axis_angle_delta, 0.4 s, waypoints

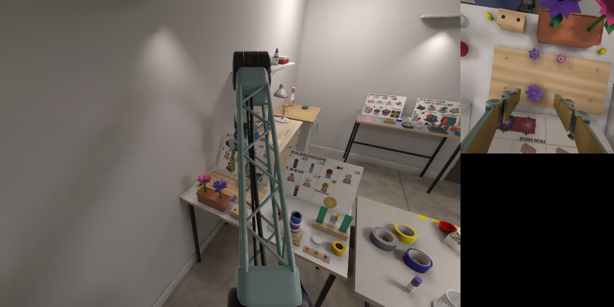R 494 -779 149, 0 2 -100, 100 0 0, 84. Base. Camera 26 132 884, 44 -74 -51, -86 -51 0

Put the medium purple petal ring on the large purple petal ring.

position: -0.8 -1.6 -7.0; rotation: -1.00 0.01 -0.02 1.2
base: 0.0 0.0 0.0
